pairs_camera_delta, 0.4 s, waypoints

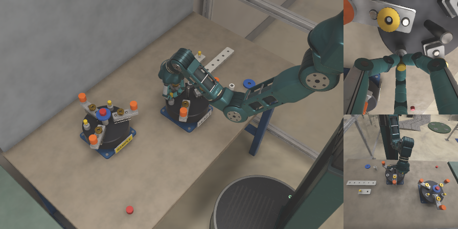R -2 -81 1420, -1 65 76, 53 65 -55, 8, tips 0 -11 151, 10 6 151, -13 7 151. Camera 1221, 1 -60 -80

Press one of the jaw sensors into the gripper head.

position x=+0 y=+3 z=+5 rotation rx=-0.1 ry=+0.0 rz=+0.0 grip=-1 thumb thumb_x=-1 thumb_y=+17 thumb_z=-10 index index_x=-25 index_y=-11 index_z=-17 middle middle_x=+25 middle_y=-16 middle_z=-19
